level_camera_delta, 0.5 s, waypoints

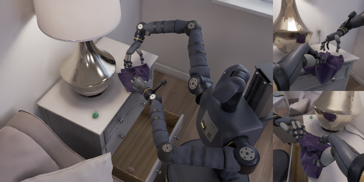R 11 1206 1278, 27 83 -48, -87 0 -49, 64, tips 8 8 124, 21 87 125, 4 87 126, -13 113 120, -27 62 109. L 34 1211 1150, 2 61 80, 80 47 -37, 0, tips 13 -42 126, 25 -47 125, 6 -52 128, -12 -74 122, -22 -42 51. Camera 2007, 1 75 66, 100 -1 0

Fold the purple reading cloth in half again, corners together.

R495479505500500500499t500500500i500500500m500500500r500500500l500500500 L500500500t507461481i493516492m498522486r500500500l500501500
